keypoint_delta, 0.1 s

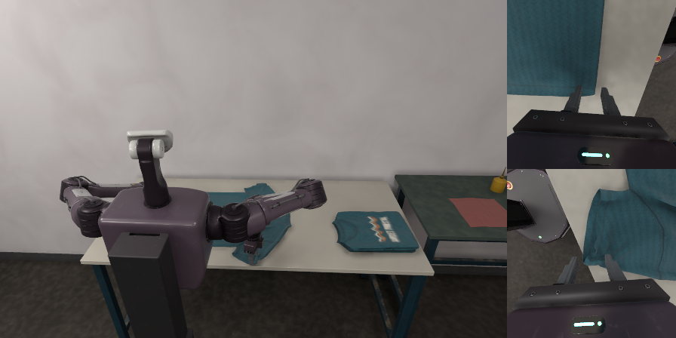R -27 1085 1088, 0 100 0, 32 0 95, 50. L -496 1092 1219, 0 100 0, -7 0 -100, 36. Base. Camera 1123, -1 50 87, 100 3 0

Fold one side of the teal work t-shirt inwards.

R499506499501501501501501501 L500508499501500501501499501 B500500500
